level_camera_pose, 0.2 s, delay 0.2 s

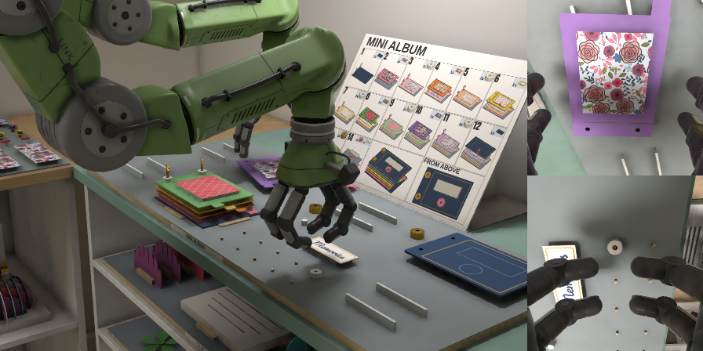R 66 419 950, 0 100 0, -82 0 -57, 24, tips 18 -20 131, 18 20 130, -18 19 130, -18 -19 131. L 25 400 1363, 0 100 0, -94 0 -33, 122, tips 18 69 147, 18 -69 146, -18 -69 147, -18 69 147. Base. Camera 1277, 0 32 95, 100 -1 0
R517605488500600500418500443024t500500500i500500500m500500500r500500500 L506600591500600500406500467122t500500500i500500500m500500500r500500500 B500500500

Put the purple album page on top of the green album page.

L507611591500600501406501467122m500501500
